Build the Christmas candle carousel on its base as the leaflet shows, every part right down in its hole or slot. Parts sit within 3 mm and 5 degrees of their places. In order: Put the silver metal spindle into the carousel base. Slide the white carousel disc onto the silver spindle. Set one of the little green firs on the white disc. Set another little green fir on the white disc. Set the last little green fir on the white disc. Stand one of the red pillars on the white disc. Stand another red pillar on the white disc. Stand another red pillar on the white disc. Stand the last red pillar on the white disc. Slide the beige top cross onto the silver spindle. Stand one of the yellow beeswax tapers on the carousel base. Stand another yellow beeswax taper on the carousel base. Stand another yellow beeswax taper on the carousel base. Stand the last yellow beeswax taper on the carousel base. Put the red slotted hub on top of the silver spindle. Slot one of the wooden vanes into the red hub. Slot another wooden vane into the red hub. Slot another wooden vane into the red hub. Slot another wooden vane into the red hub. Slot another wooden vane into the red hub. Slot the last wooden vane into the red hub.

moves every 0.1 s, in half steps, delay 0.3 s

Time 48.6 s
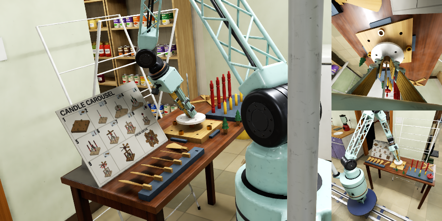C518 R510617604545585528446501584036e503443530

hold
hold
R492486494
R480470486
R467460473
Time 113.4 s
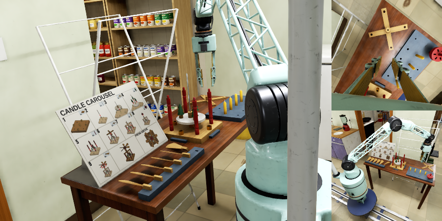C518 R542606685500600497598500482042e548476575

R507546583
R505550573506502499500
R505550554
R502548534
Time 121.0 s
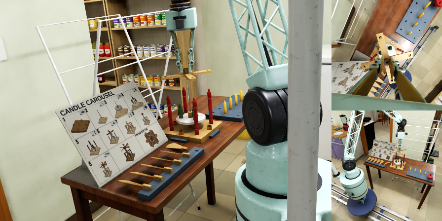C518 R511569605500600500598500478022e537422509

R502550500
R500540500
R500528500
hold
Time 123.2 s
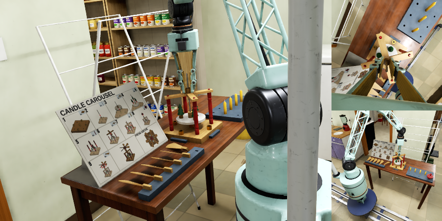C518 R511590605500600499598499478022e534428520

hold
hold
hold
hold
hold
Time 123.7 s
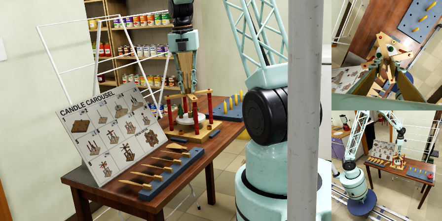C518 R511590605500600499598499478039e534428520

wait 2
R500486500
R501472504
R505470521
R512482542500500500503
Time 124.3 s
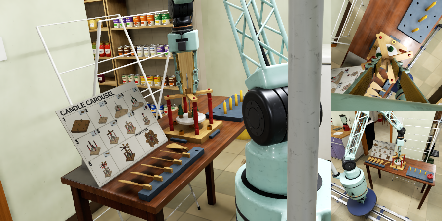C518 R511589605500600499598499478042e535427519

R529490559500500500503
R546494565502502500495
R568500560506504499500
R586506549510506498495
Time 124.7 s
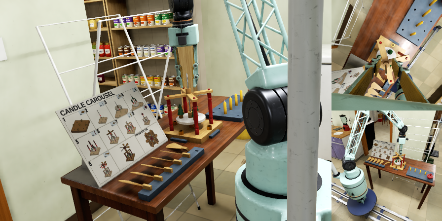C518 R513584611500600499598500478044e536427519

R599514536514506497500
R601528527515508494496
R597544520517508494500
R590560515517508494500
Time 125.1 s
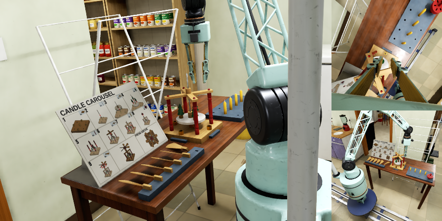C518 R532585624501600504597500474034e544431526

R576574517515508492500
R558582521513508493500
R536584530511506493500
R519582539509504496503
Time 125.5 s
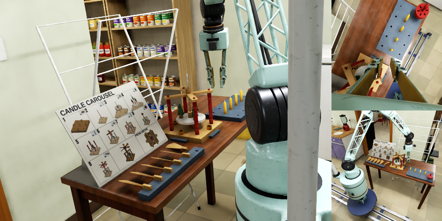C518 R549595628503599513595501469030e550432529

R506576535507502496503
R502568524505502497503
R499552513503500497496
R500540508
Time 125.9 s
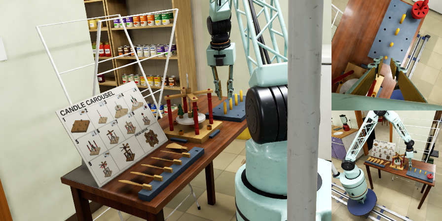C518 R556613635506598518594501466030e553440540

R500520502
R500508500502500500506
hold
hold
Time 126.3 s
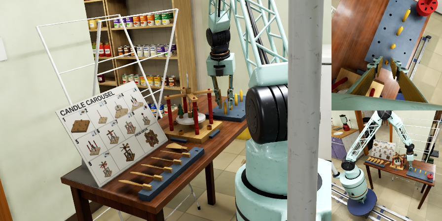C518 R556623638507598519594500465033e552447550

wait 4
R500500500500500500472
hold
hold
hold
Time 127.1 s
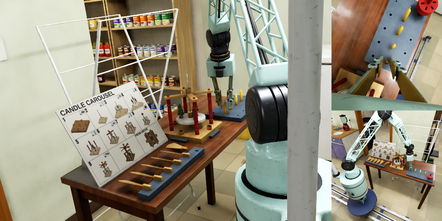C518 R556623638507598519594500466029e552447550

hold
hold
hold
hold
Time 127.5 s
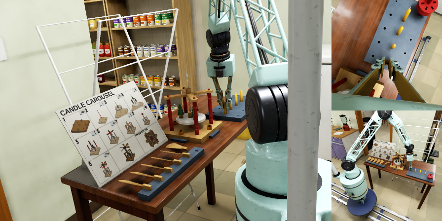C518 R556623638507598519594500466012e552447550

R500482500
R500464500
R500446498
R498438499
R493420487
R488410476
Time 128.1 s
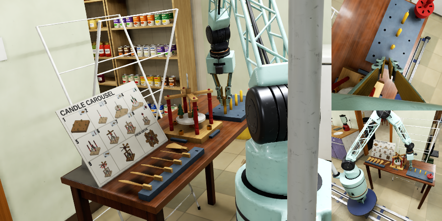C518 R556617638507598520594500466012e552443545

R481406465500502500500
R478408458498504500500
R471412449496504501500
R467416446496506501500
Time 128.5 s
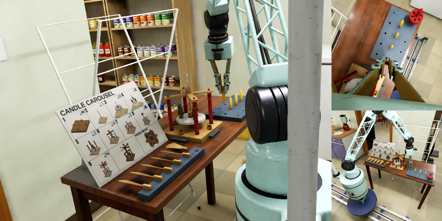C518 R554598633507598521594501465012e551433531

R459422442496506501500
R454428437496508499500
R449436432496508499500
R442444432496508501500
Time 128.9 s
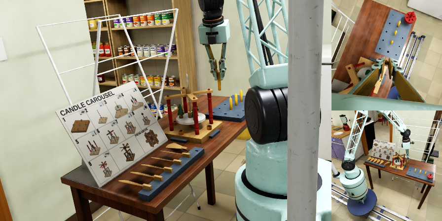C518 R548582623508598521592501462012e550425517

R434458429496508501500
R426470431496508501500
R419488435496508501500
R413504438495508503500
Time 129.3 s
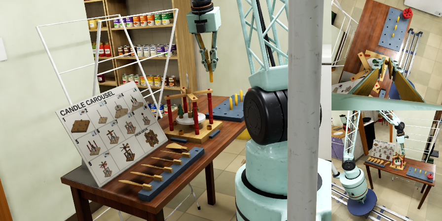C518 R537568609510597520590500456012e546417499

R409524446495508503500
R410540452495508503500
R416556458497508503500
R424568465497508505500
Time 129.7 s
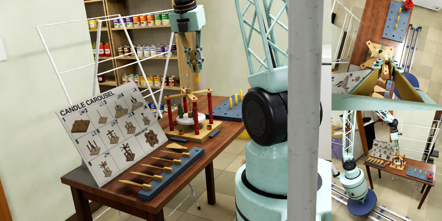C518 R519566595511597519587500451012e541414489

R437580476499506504500
R453588484499506504500
R473598492
R488602501499502504500
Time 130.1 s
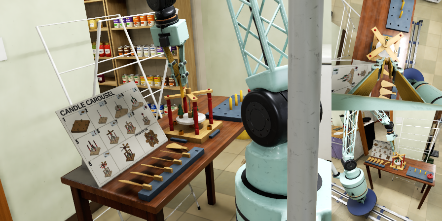C518 R502578587513598518584499445012e531416492

R499596506
R506582509
R508562506
R505542503
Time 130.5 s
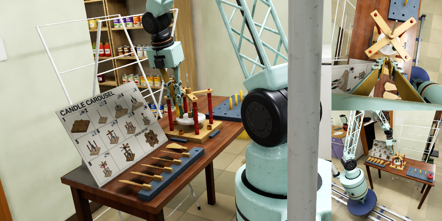C518 R497601586513598516582499443012e520425509

R502520500
hold
R500500500
hold
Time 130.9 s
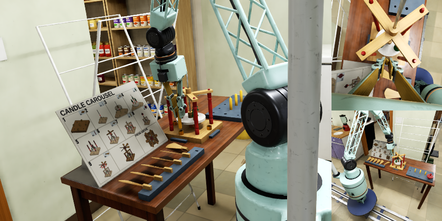C518 R498611587512598516582500443012e518429516

hold
hold
hold
R500502500
R500506500500500498500
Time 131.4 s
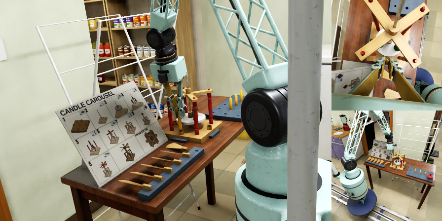C518 R498611587512598517582500443012e518429516

R502510500
R500510500
R500510500
R500512500
R500512500
